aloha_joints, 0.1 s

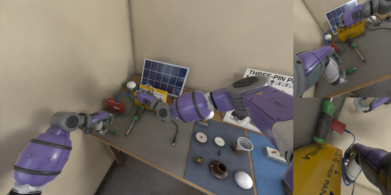R joints 85 40 -115 87 -56 -49 60, 618 -148 113, 95 -26 -16, 28 96 8, 0, tips 12 36 106, 19 54 109, 7 45 63, -10 44 56. L joints 37 23 -26 98 45 -69 -5, 472 78 45, -12 -17 -98, -81 58 0, 12, tips 17 -28 106, 18 -66 108, 6 -43 74, -10 -40 66. Torso joints 486. Base. Camera 132 -22 577, 67 -19 -72, -28 -96 0
[0.651, 0.404, -0.450, 1.707, 0.783, -1.198, -0.091, 0.12, 0.017, -0.028, 0.106, 0.018, -0.066, 0.108, 0.006, -0.043, 0.074, -0.010, -0.040, 0.066, 1.486, 0.692, -2.010, 1.524, -0.986, -0.853, 1.044, 0.00, 0.012, 0.036, 0.106, 0.019, 0.054, 0.109, 0.007, 0.045, 0.063, -0.010, 0.044, 0.056, 0.486, 0.000, 0.000, 0.000]

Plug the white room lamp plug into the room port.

[0.658, 0.402, -0.450, 1.705, 0.783, -1.201, -0.090, 0.12, 0.016, -0.027, 0.106, 0.018, -0.066, 0.108, 0.006, -0.043, 0.074, -0.010, -0.040, 0.065, 1.477, 0.687, -2.015, 1.507, -0.992, -0.845, 1.054, 0.00, 0.020, 0.054, 0.096, 0.023, 0.036, 0.096, 0.007, 0.045, 0.063, -0.010, 0.044, 0.056, 0.485, 0.000, 0.000, 0.000]
